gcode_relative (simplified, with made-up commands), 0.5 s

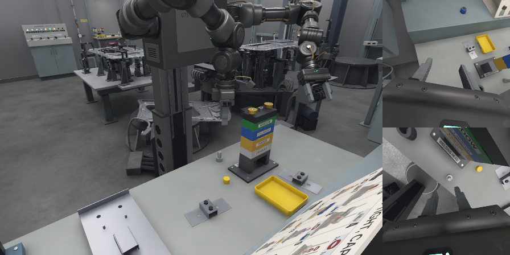R 415 -124 175, 0 0 -100, 80 -60 0, 40. L 582 235 218, 62 -36 -70, -50 -86 0, 66. Base. Camera 953 -681 528, -71 54 -45, 61 79 -2

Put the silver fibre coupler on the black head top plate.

T1 G91 G1 X5.1 Y-13.8 Z-64.6 A0.1 B-0.3 C47.9 S40.1
